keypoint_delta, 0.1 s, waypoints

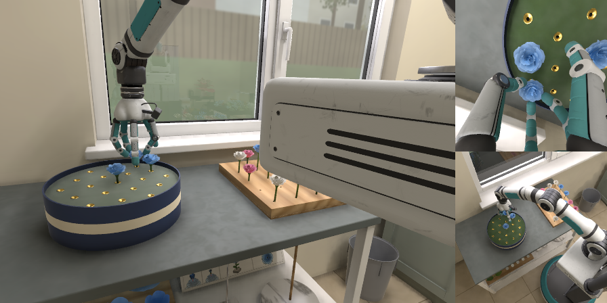R -253 215 723, 0 100 0, -100 0 1, 38, tips 0 -26 147, 89 -29 145, 16 23 147, -16 22 146, -90 -29 145. Base. Camera 347, 1 28 96, 100 -3 0

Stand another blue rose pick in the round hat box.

R500500500487501499514501499t500503499i501501501m499498500r501498500l500500500 B500500500
